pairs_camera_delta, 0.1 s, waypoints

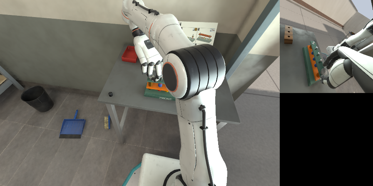R 62 -100 668, 0 63 78, 55 65 -52, 36, tips 21 38 177, 34 95 178, 9 95 178, -14 57 94, -30 55 84. Base. Camera 597, 0 -63 -78

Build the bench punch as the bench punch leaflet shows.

position x=+0 y=-1 z=-1 rotation rx=+0.2 ry=-0.8 rz=-1.0 grip=-1 thumb thumb_x=+0 thumb_y=+0 thumb_z=+0 index index_x=+0 index_y=+0 index_z=+0 middle middle_x=+0 middle_y=+0 middle_z=+0 ring ring_x=+0 ring_y=+0 ring_z=+0 little little_x=+1 little_y=+0 little_z=-1 | base forward=+0 left=+0 turn_left=+0.0
